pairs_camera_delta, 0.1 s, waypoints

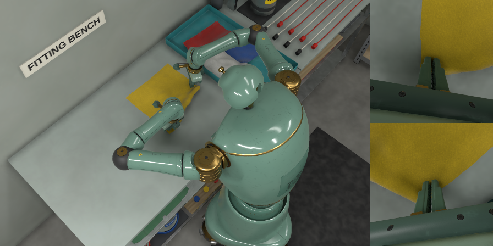R 33 -189 1896, -10 51 86, -27 -84 47, 4. L -70 19 1777, -11 38 92, 77 -56 32, 4. Base. Camera 2330, 1 -49 -87

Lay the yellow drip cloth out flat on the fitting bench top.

R: position x=+7 y=+7 z=-1 rotation rx=-0.7 ry=+0.1 rz=-0.1 grip=+3 | L: position x=+6 y=+7 z=+0 rotation rx=-0.6 ry=+0.3 rz=-0.2 grip=+3 | base forward=+0 left=+1 turn_left=+0.0
